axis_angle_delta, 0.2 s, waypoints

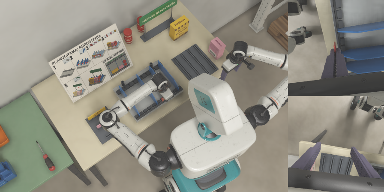R 349 -330 191, 0 0 -100, -19 98 0, 85. L 412 17 118, 2 -17 -99, 99 15 -1, 3. Base. Camera -216 402 1852, 36 -15 -92, -44 -90 -3

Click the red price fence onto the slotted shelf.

right position: 0.0 0.0 0.0; rotation: 0.99 -0.11 -0.06 0.1
left position: 2.4 -7.2 -0.4; rotation: -0.59 -0.80 0.01 0.7; gripper: 0.0
base: 0.0 0.0 0.0
